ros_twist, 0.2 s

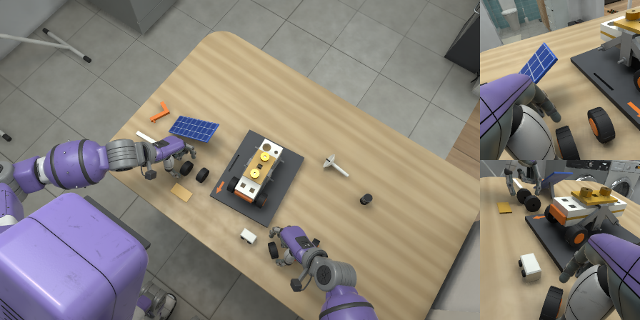R 426 -163 38, -29 26 -92, 66 75 0, 37, tips 15 11 125, 14 82 126, 6 43 70, -11 42 61. L 473 183 36, 0 -36 -93, -100 0 0, 38, tips 15 -10 124, 15 -83 126, 7 -44 69, -10 -42 61. Base. Camera 271 -150 1058, 28 19 -94, 58 -82 0

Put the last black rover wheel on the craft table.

right_twist: {linear: {x: 0.025, y: -0.007, z: 0.143}, angular: {x: 0.07, y: 0.05, z: -0.53}}
right_gripper: {position: 0.033}
right_thumb: {thumb_x: -0.001, thumb_y: 0.019, thumb_z: 0.000}
right_index: {index_x: 0.000, index_y: -0.016, index_z: 0.000}
right_middle: {middle_x: 0.000, middle_y: 0.002, middle_z: 0.009}
right_ring: {ring_x: 0.005, ring_y: -0.001, ring_z: 0.010}
left_twist: {linear: {x: 0.006, y: 0.010, z: 0.143}, angular: {x: -0.13, y: -0.01, z: 0.04}}
left_gripper: {position: 0.033}
left_thumb: {thumb_x: 0.000, thumb_y: -0.017, thumb_z: 0.000}
left_index: {index_x: 0.000, index_y: 0.016, index_z: 0.000}
left_middle: {middle_x: 0.000, middle_y: 0.000, middle_z: 0.012}
left_ring: {ring_x: 0.000, ring_y: 0.003, ring_z: 0.010}
cmd_vel: {linear: {x: 0.000, y: 0.000}, angular: {z: 0.00}}
